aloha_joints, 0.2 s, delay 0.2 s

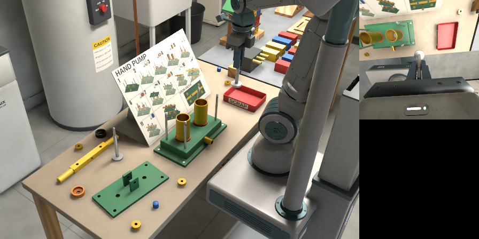R joints -13 -16 -36 128 -10 65 -20, 308 -149 271, 0 0 -100, 4 -100 0, 12. Torso joints 505. Base. Camera -292 920 965, 50 -61 -61, -78 -63 0
[-0.225, -0.274, -0.635, 2.237, -0.181, 1.128, -0.356, 0.10, 0.505, 0.000, 0.000, 0.000]

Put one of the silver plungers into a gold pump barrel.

[-0.308, -0.184, -0.474, 2.192, -0.093, 1.111, -0.160, 0.07, 0.505, 0.000, 0.000, 0.000]
